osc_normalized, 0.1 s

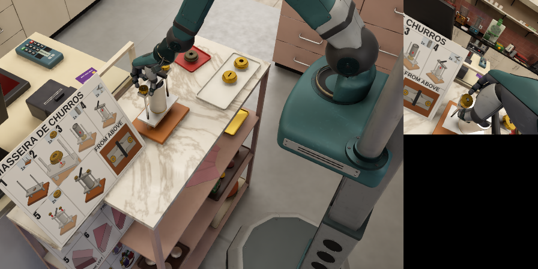R 589 121 213, -1 22 -98, 99 -12 -4, 26, tips 15 19 125, 15 75 125, 6 44 73. Base. Camera -27 812 1135, 32 -53 -78, -86 -51 0

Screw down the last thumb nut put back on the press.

[-0.001, -0.002, 0.005, -0.037, -0.012, 0.060, 0.48, 0.000, 0.000, 0.000, 0.000, 0.000, 0.000, 0.000, 0.000, 0.000, 0.000, 0.000, 0.000]
